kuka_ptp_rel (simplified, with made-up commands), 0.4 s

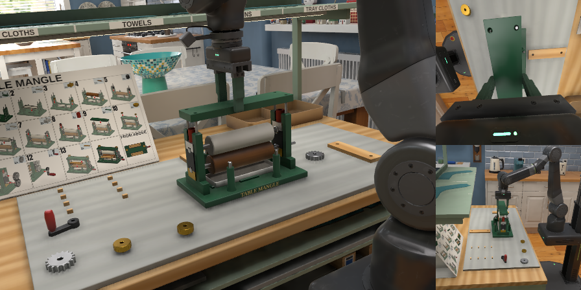R joints -14 23 86 0 71 104, 509 46 985, 0 0 -100, 100 0 0, 58. Torso joints 376. Base. Camera -240 480 1184, 84 -44 -32, -49 -87 -7

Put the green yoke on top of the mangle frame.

PTP_REL {A1 0.05, A2 0.51, A3 1.01, A4 0.00, A5 -1.52, A6 -0.04}
GRIP(47.6)
